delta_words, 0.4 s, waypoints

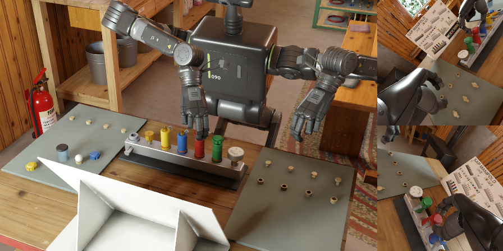R 31 758 1102, 0 100 0, 15 0 -99, 28, tips 16 24 124, 25 68 125, 6 67 125, -10 42 56, -22 42 51. L 321 734 1058, 0 100 0, 70 0 71, 29, tips 15 -25 124, 23 -68 125, 6 -69 125, -10 -40 66, -22 -39 60. Base. Camera 896, 0 56 83, 100 0 0

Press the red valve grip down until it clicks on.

R right 0 open 16t500493500i499508500m500510500r500499504l500499503 L right 0 close 1t500500500m500500500r500500500l500500500 B500500500
